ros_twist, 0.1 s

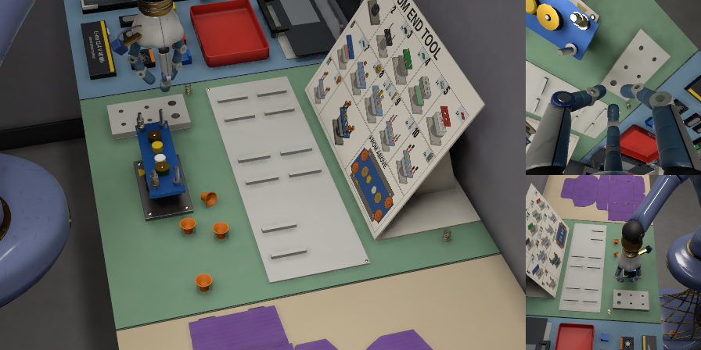R 443 211 122, -1 0 -100, -3 100 0, 25, tips 0 -20 147, 18 10 147, -18 10 146. Base. Camera 231 -1067 1092, 22 69 -69, 95 -30 0

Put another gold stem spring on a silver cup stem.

twist: {linear: {x: 0.131, y: 0.179, z: -0.106}, angular: {x: -0.01, y: 0.02, z: 0.07}}
gripper: {position: 0.025}
thumb: {thumb_x: 0.000, thumb_y: 0.000, thumb_z: 0.000}
index: {index_x: 0.000, index_y: 0.000, index_z: 0.000}
middle: {middle_x: 0.000, middle_y: 0.000, middle_z: 0.000}
cmd_vel: {linear: {x: 0.000, y: 0.000}, angular: {z: 0.00}}
